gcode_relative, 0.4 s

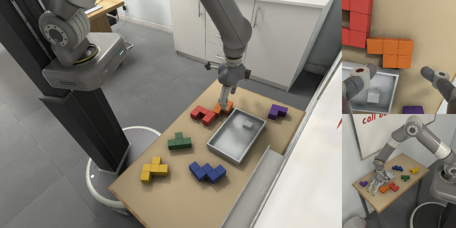R 593 106 74, 1 4 -100, 27 96 4, 75, tips 0 -50 176, 30 124 157, 0 48 178, -30 124 157. Base. Camera 595 -503 646, -28 62 -74, 95 28 -12

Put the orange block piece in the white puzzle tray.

G91 G1 X-0.4 Y-0.1 Z-27.7 A-0.2 B0.5 C-0.9 S75.2
